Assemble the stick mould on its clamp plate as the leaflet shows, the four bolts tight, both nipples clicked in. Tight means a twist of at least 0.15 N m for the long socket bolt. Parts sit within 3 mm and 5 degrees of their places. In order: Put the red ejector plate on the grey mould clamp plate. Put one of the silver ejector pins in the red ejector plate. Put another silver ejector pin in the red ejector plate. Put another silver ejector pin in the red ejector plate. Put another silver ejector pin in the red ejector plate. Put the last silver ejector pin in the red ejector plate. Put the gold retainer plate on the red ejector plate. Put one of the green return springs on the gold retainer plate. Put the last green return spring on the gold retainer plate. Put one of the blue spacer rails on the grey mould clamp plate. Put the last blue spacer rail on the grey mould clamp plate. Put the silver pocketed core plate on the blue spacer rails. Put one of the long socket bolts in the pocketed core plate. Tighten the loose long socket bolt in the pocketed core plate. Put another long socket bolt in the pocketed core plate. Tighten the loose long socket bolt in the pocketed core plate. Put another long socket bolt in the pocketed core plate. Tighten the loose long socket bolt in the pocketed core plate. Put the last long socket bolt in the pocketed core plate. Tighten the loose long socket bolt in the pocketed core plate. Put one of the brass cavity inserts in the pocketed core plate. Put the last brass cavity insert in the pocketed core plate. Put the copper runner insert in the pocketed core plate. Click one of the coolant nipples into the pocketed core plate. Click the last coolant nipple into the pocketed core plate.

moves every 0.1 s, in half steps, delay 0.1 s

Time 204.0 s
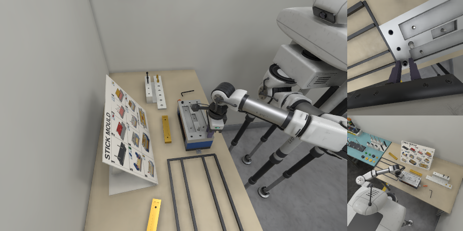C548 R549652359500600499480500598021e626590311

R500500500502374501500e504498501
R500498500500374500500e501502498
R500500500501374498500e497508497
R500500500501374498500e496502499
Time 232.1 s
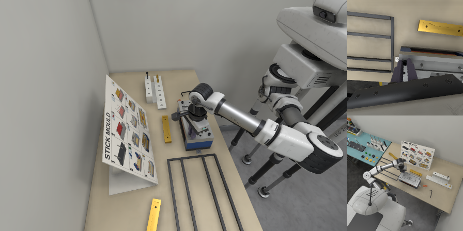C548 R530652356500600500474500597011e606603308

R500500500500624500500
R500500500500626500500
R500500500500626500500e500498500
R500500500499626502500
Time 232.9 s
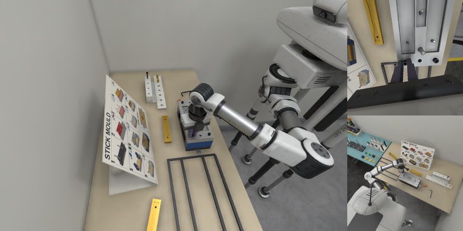C548 R530652357499600500599501510011e606607308

R499502498498626499500e496510499
R499502498498626501500e502492501
R499500498499626502500
R499500498499626502500
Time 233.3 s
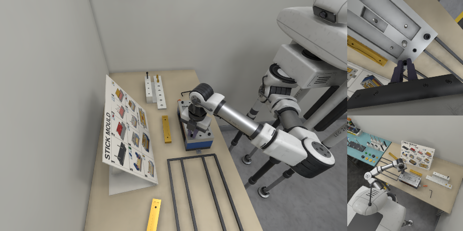C548 R530652357499600501572501431011e606607308

R501500498500626500500e502496501
R501500498499624502500e506484502
R501500498499618502515
R500500500498584501510
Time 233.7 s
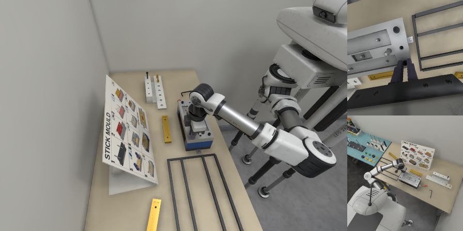C548 R531652357499600501496501400011e606607308

R498498499498544499500
hold
hold
hold
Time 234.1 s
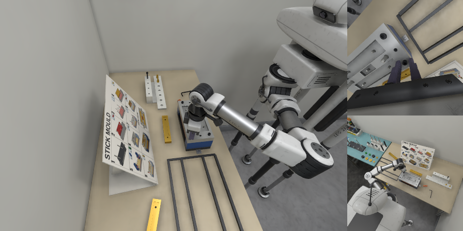C548 R531652357500600501476501403021e605608308

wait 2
R502502501500452500500
R500502500500404500500
R500500500500376500500
R500500500502376501500
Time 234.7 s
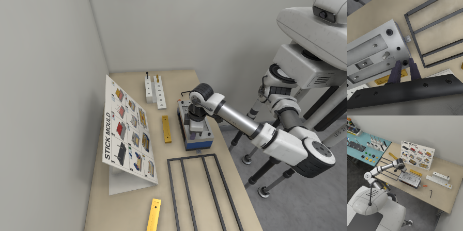C548 R530652357500600500517500402021e606605308

R500500500502374501500
R500500500500374500500
R498498499500374500500
R500500500500376500500
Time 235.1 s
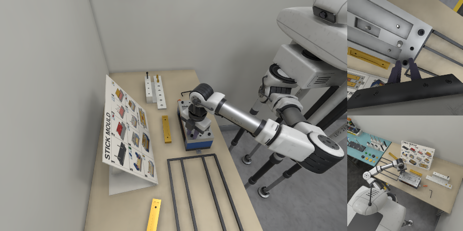C548 R530652357499600500586501450021e607598309

R500500500502374501500
R500500500502374501500
R500500500502374501500
R501498498500376500500e502480507
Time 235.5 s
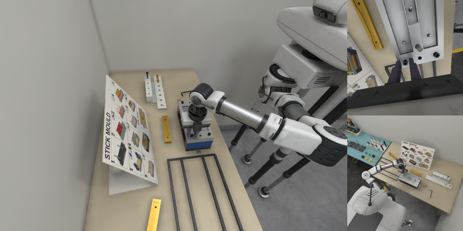C548 R530652357499600500594501533021e609591311

R501498498500374500500e503486505
R500500500502374501500e500502500
R500500500502374501500e500502500
R499502502500376500500e500498500
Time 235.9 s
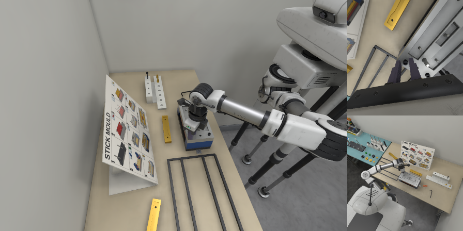C548 R530652356499600500536500593021e609590311

R500502500501374498500e498502499
R502500501501374498500e499496502
R500500500500374500500e501510496
R500500500500376500500
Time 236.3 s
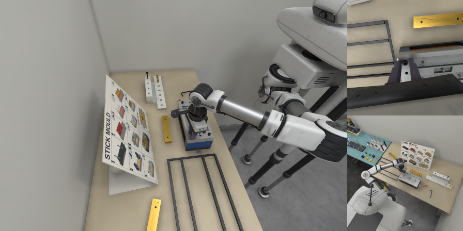C548 R530652356500600500452500588021e609589312

R500500500500376500500e499506498
R501500498500374500500e502500499
R500500500500374500500e499506498
R500500500500380500479e501504498
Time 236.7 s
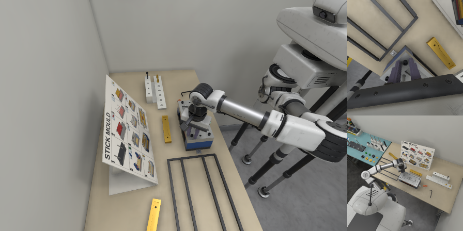C548 R531652356500600500402500521021e609590311

R499500502500416500500
R500500500500458500500
R500500500500486500500
hold
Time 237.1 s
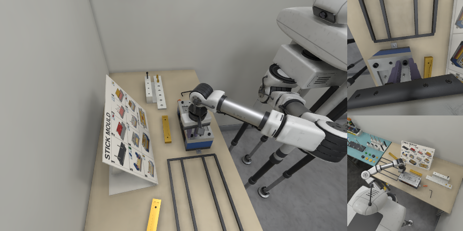C548 R531652356500600500404500471012e609589311

hold
hold
hold
R500500500500548500500
R500500500500596500500
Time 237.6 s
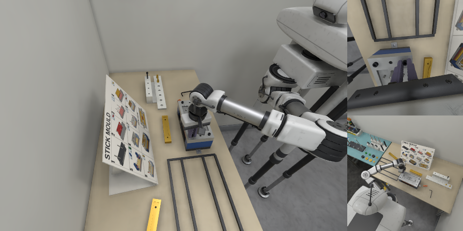C548 R531652356500600500404500472011e609590311

R500500500500624500500e493546488
R500500500500624500500
R502500501500626500500
R502500501500626500500
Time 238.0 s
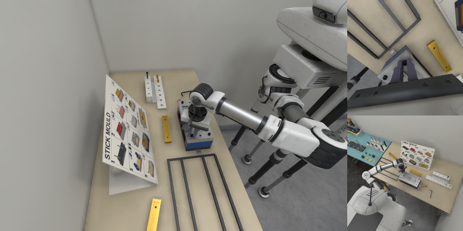C548 R530652356500600500414500552011e608599309

R500500500500626500500
R501500498500626500500
R501500498500626500500
R501500498500624500500
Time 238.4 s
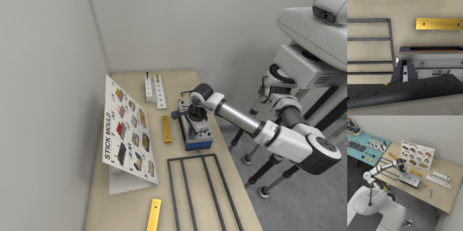C548 R530652356500600500485500599011e606605308

R501500498499624502500
R501500498499626502500e500504500
R501500498498626501500
R501500498498624499500
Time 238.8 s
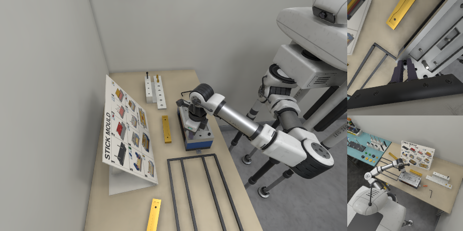C548 R530652356499600500565500576011e606608308

R501500498498624499500e500496500
R501502498500626500500e504486501
R501500498500626500500
R501500498498626499500e498504499
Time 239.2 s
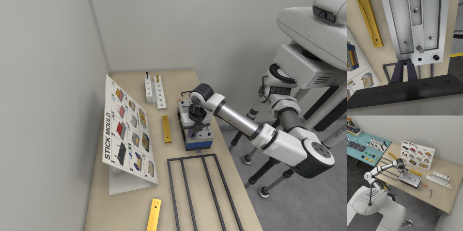C548 R530652357499600501600501500011e606608308

R501500498498626501500e504488501
R501500498498626501500
R499500498500624500500
R499500498500624500500e499492502
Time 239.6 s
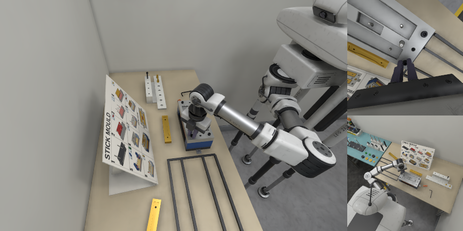C548 R530652357499600501564501423011e605609308

R499500498500624500500
R499500498498618501514e500498500
R501500498498584501510
R501500498499544502500
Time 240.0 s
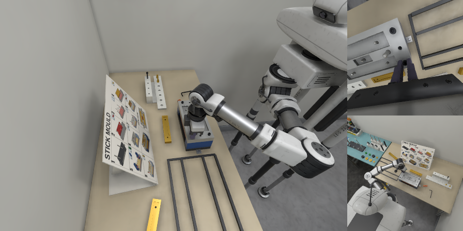C548 R531652357500600501488501401011e605608308

hold
hold
R500500500500500500500
hold
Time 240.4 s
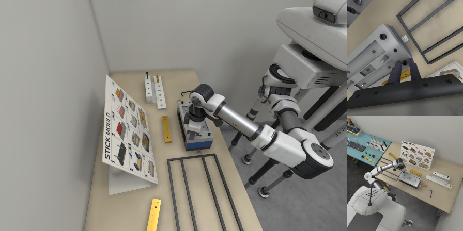C548 R531652356500600501476501403021e606609308

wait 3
R500500500500452500500
R500500500500404500500
R500500500500376500500
R500500500500374500500
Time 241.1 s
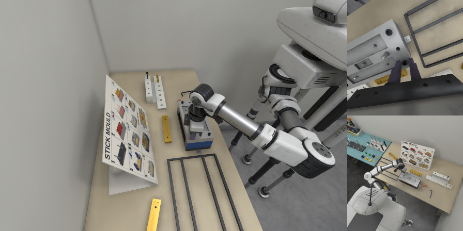C548 R531652357499600501517501402021e606605308

R500500500500374500500
R500500500501374498500
R500500500502374501500
R500500500502374501500
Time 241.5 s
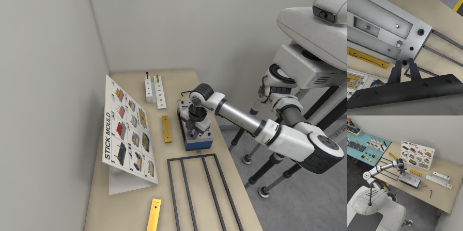C548 R530652357499600500587500450021e608599309

R500498500502376501500
R499498502500376500500
R500500500500374500500
R500500500500374500500e503480505
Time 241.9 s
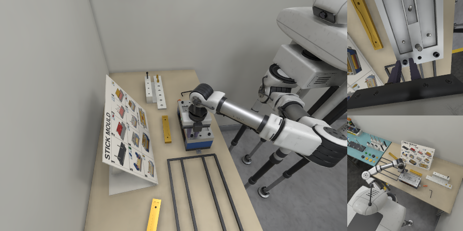C548 R530652356499600499594501533021e609591311

R501500498502374501500e503490503
R500500500502374501500e500502500
R500500500500374500500e500502500
R499500502500374500500
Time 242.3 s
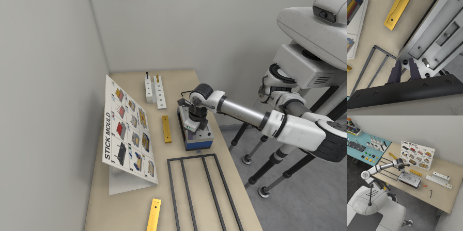C548 R530652356499600500535501594021e609590311

R500500500500374500500e500500500
R501500498502374501500
R500500500502376501500e501510496
R500500500500374500500e500500500
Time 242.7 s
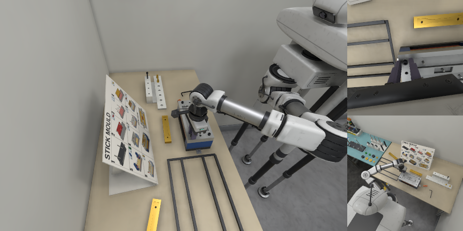C548 R530652356500600500451500587021e609589312

R499500502501374498500e496504499
R500500500501374498500e498502499
R500500500500376500500e502496501
R500500500500382500479e501508496
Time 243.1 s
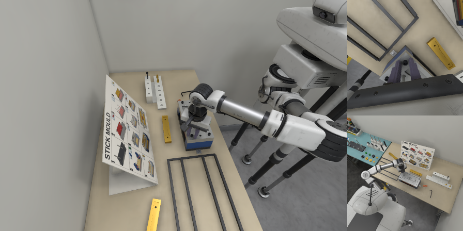C548 R531652356500600500402500520021e609590312

R500500500500416500500
R500500500500456500500
R500502500500486500500
hold
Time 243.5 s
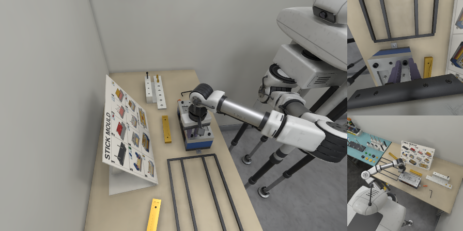C548 R531652356500600500405500470012e609590311

hold
hold
hold
R500502500500548500500e496524493
R500502500500596500500
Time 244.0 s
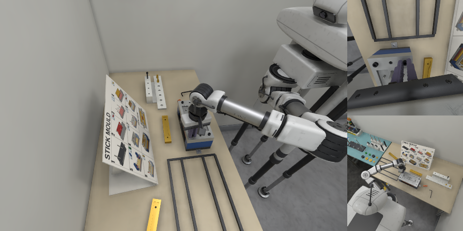C548 R531652356500600500402500479011e609591311

R500502500500624500500
R499502502500626500500
R499502502500628500500
R499502502500628500500
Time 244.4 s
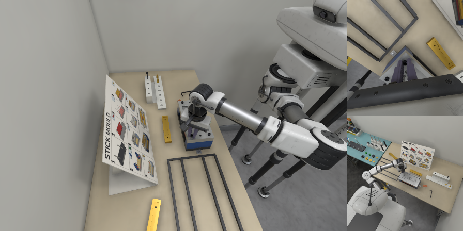C548 R530652356500600500420500560011e607598309

R499502502500628500500e494540492
R501502502500628500500
R502502501500628500500
R502502501500626500500
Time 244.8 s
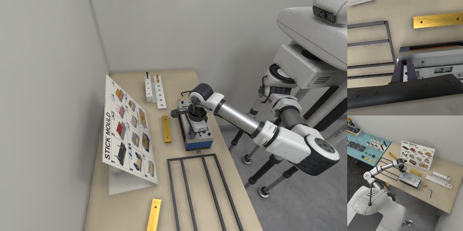C548 R530652356500600500494500600011e606605308

R502502501500626500500e499518498
R502502501500628500500e500502500
R500502500500628500500
R500502500500628500500
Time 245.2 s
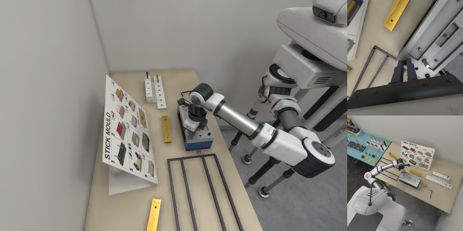C548 R530652356499600500572501569011e605607308

R500502500500626500500e500500500
R500502500500626500500e504486501
R501502498499626502500
R501502498499626502500e502508499
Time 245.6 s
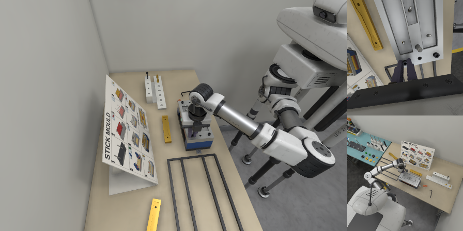C548 R530652357499600500599501490011e606608308

R501502498499626502500e504492501
R501502498498626499500
R499502498498626499500
R498502499498626499500e500494500
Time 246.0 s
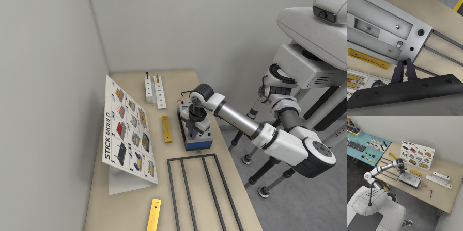C548 R530652357500600501556501417011e605608308

R498502499499624502500
R498502499499618502514e502504499
R498502499500584500510
R498502499500544500500
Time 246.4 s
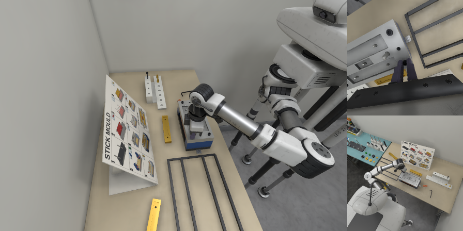C548 R531652357500600501483501401011e605608308

hold
hold
hold
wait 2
R500500500500454500500
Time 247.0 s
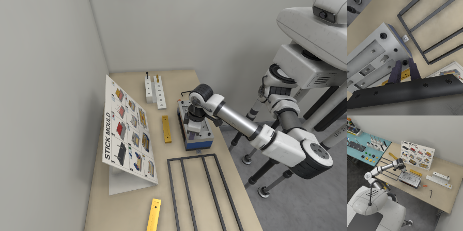C548 R531653357500600501478501403021e605609308

R500500500500406500500
R500500500500378500500
R502500501500376500500
R500500500500376500500
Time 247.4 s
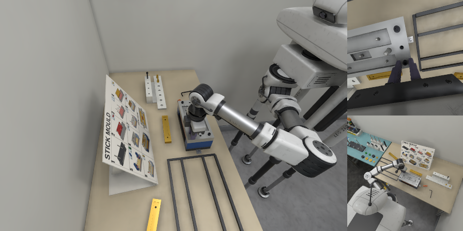C548 R530653357499600501538501408021e606604308

R500498500500376500500
R500498500502376501500
R500500500502376501500
R500500500502376501500
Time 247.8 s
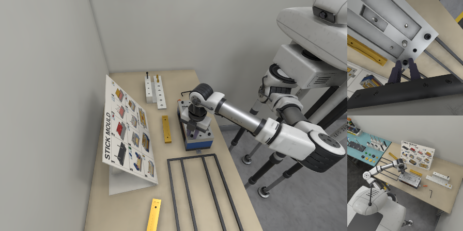C548 R530652357499600500595501468021e608597309

R498500499500376500500
R501500498501376498500
R501500498501376498500e502476507
R500500500502376501500e503490503
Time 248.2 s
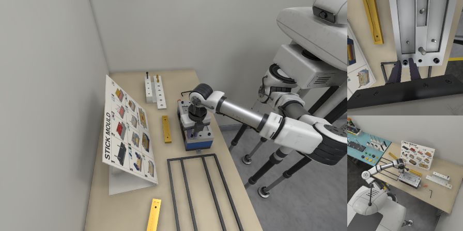C548 R530652356500600500586500551021e609590311

R500500500500376500500
R500500500500376500500e502502499
R500500500500376500500
R499502502502376501500e499514496
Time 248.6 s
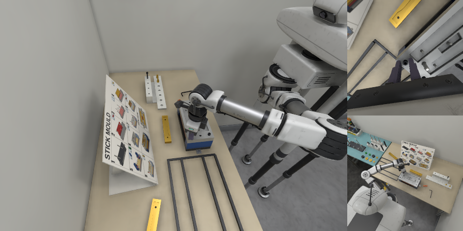C548 R530652356500600500518500598021e609590312

R500500500500376500500e501504498
R500500500500376500500e499508498
R500500500500376500500e500500500
R500500500500376500500
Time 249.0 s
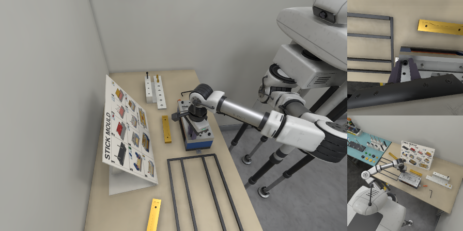C548 R530652356500600500438500578021e609590311

R500500500500376500500e500500500
R500500500500376500500e500500500
R500500500502382501479
R500500500501418498500e501486504
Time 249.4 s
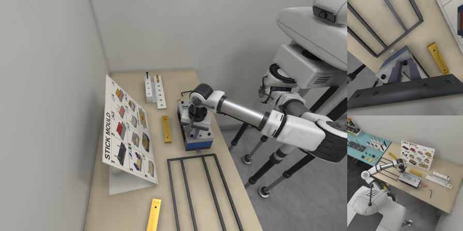C548 R530653356500600500400500504021e609588312

R500498500501458498500e498502499
R499500502500486500500
hold
hold
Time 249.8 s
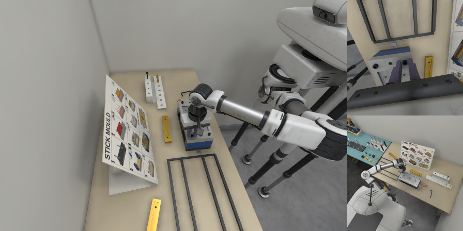C548 R531652356500600501403500475012e609589312

hold
hold
hold
R500502500500548500500
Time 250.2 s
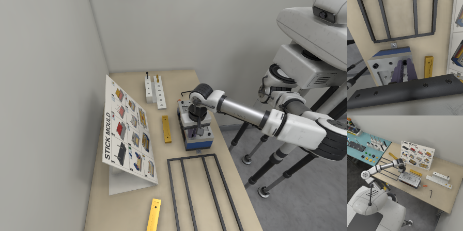C548 R531652356500600500403500475011e609588312

R500502500500598500500
R500502500500626500500e493548486
R500502500500626500500
R500502500500626500500
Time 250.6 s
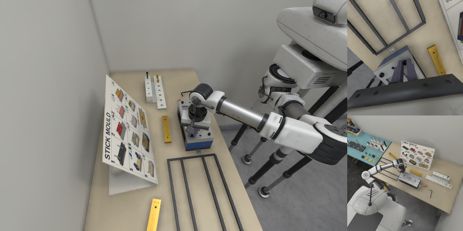C548 R530652356500600500407500538011e608596310

R500502500500628500500
R501502498500628500500
R501502498500628500500
R501502498500626500500
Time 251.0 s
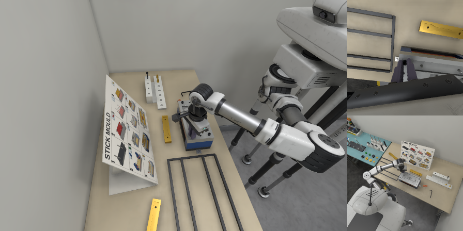C548 R530652356500600500470500595011e607602308

R501502498499626502500
R501502498499626502500e495536497
R500502500500628500500e496514499
R500502500498628499500e500496500
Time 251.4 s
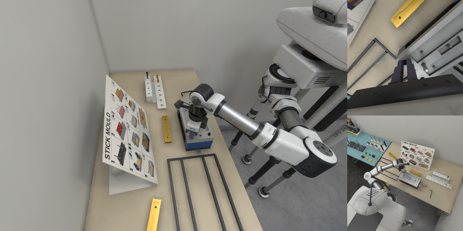C548 R530652356499600500554501584011e606608308

R498502499500626500500
R500502500500626500500
R500502500500626500500e500500500
R500502500500628500500e502490501
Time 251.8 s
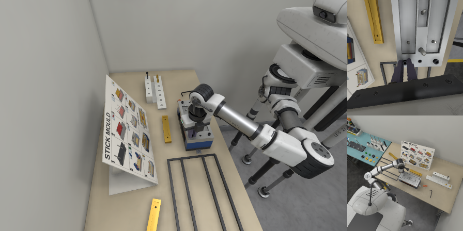C548 R530652357499600500599501513011e605609308

R500502500499628502500
R500502500498628501500e500502500
R500502500498626501500e504488501
R500502500498626499500
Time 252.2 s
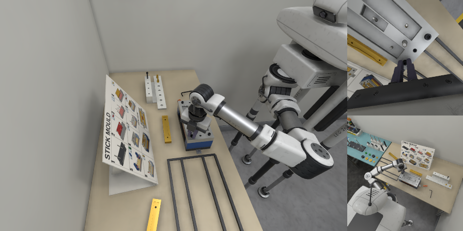C548 R530652357499600500573501432011e606607308

R500502500500624500500
R500502500500606500500
R500502500500584500500
R500502500498564499500
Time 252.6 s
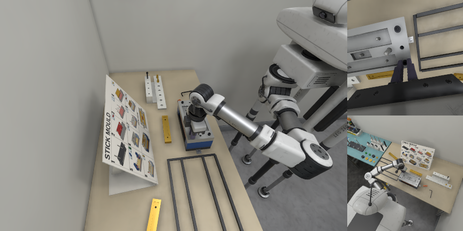C548 R531652357499600501505501400012e605611308

R498502499500550500515
R498502499500534500509
R498502499500520500500
R498502499500510500500
